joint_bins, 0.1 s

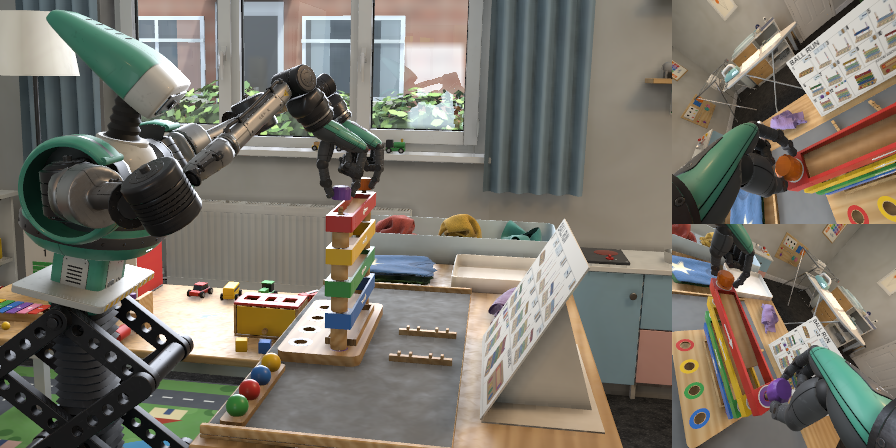R joints 104 42 -61 102 82 -87 24, 526 -95 335, 0 0 -100, 82 57 0, 18, tips 15 23 124, 15 68 125, 7 45 63, -10 43 56, -22 42 51. L joints 133 56 -99 110 81 -81 60, 536 184 315, 0 1 -100, -100 -9 0, 11, tips -2 -28 125, 32 -63 125, 7 -45 74, -10 -42 65, -21 -40 60. Torso joints 186. Base. Camera 731 -1541 549, -14 97 -19, 99 15 1

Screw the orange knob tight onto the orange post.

128 128 128 128 128 128 128 7 128 128 128 128 128 128 128 128 128 128 128 128 128 128 128 128 128 128 128 128 128 128 43 130 130 128 126 126 128 128 128 128 128 128 128 128 128 128 128 128 128 128
